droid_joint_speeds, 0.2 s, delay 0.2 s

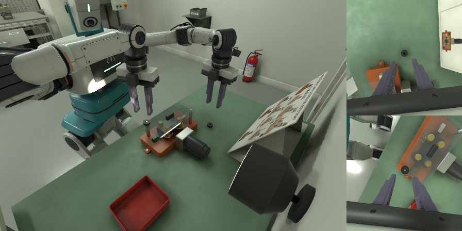R joints 121 32 -95 113 -62 91 -17, 359 -100 179, 0 0 -100, 99 10 0, 44. L joints 101 16 -86 60 -84 101 116, 570 114 142, 0 0 -100, 95 -32 0, 40. Torso joints 240. Base. Camera 692 -508 575, -35 69 -64, 89 45 -1

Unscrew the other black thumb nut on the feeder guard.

[-0.09, -0.02, -0.10, 0.07, -0.14, -0.12, 0.19, 0.66, 0.00, 0.00, 0.00, 0.00, 0.00, 0.00, 0.00, 0.69, 0.000, 0.000, 0.000, 0.00]
